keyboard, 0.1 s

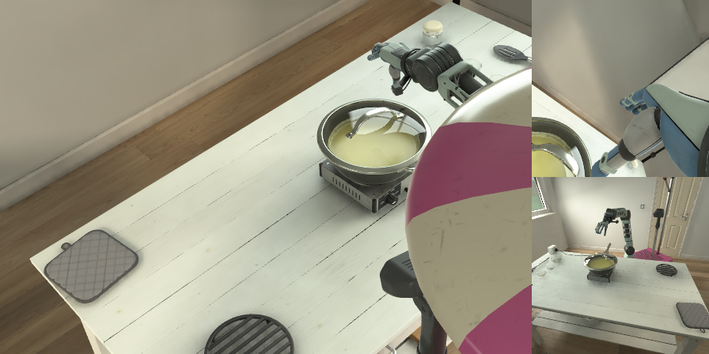R 181 1103 1496, -16 88 44, -48 -46 74, 81, tips 12 -11 103, 18 88 105, 3 89 105, -11 89 103, -24 87 86. Camera 1486, -6 69 73, 100 8 0

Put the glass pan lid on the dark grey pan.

> d1 r6 s1
